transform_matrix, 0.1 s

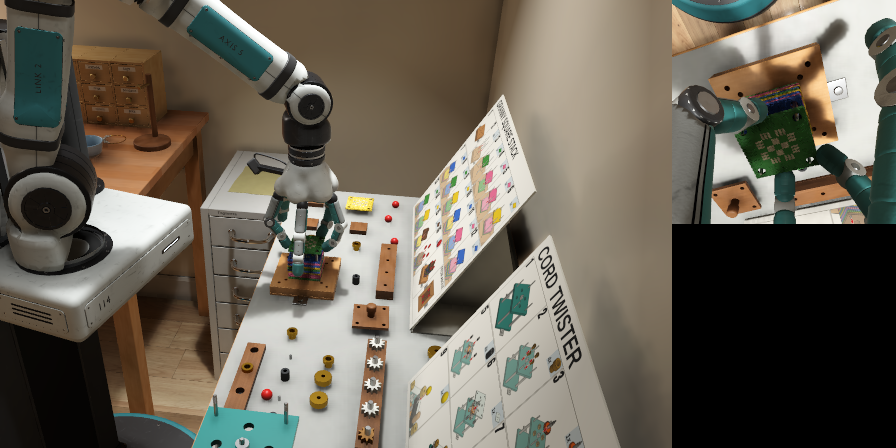R 388 211 81, 0 0 -100, 85 53 0, 55, tips 0 -34 146, 89 -29 145, 20 29 146, -21 31 146, -89 -29 145. Base. Camera 748 -686 658, -28 82 -49, 94 34 3
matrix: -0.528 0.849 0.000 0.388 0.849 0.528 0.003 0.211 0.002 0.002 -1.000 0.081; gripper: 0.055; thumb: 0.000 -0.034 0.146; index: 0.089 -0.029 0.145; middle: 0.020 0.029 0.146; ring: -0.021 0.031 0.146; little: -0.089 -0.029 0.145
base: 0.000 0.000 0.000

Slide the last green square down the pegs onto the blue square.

matrix: -0.529 0.849 0.000 0.388 0.849 0.529 0.003 0.211 0.002 0.002 -1.000 0.079; gripper: 0.040; thumb: 0.000 -0.027 0.144; middle: 0.018 0.026 0.145; ring: -0.016 0.023 0.143
